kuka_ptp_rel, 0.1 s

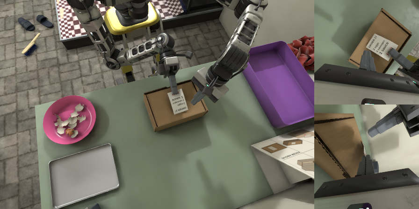R joints 17 -4 -54 115 -56 -87 -39, 461 -20 912, 95 -22 -24, 23 -6 97, 0. L joints 89 23 -80 78 94 -78 -19, 534 25 933, 11 -36 -93, -96 -29 0, 0. Torso joints 331. Base. Camera 674 -220 1498, -30 18 -94, 41 91 4

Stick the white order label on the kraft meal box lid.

R: PTP_REL {A1 -0.01, A2 -0.02, A3 -0.03, A4 -0.06, A5 -0.03, A6 0.02, A7 0.06}
R: GRIP(0.0)
L: GRIP(0.4)
